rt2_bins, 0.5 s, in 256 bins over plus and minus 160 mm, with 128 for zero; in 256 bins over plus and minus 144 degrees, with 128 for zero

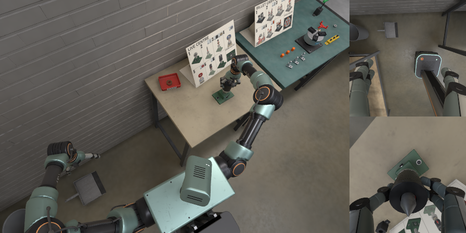R 499 -584 133, 0 0 -100, 54 84 0, 45, tips 0 -32 145, 12 31 146, -12 31 146. L 410 360 230, 0 0 -100, 0 -100 0, 126, tips 0 75 145, 12 -74 147, -12 -74 147. Base. Camera 37 102 1248, 35 -23 -91, -48 -88 4

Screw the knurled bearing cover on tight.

0 128 128 128 128 128 97 195 128 128 128 128 128 128 128 128 128 128 129 128 128 128 128 0 128 128 128 128 128 128 128 128 128 128 128 128
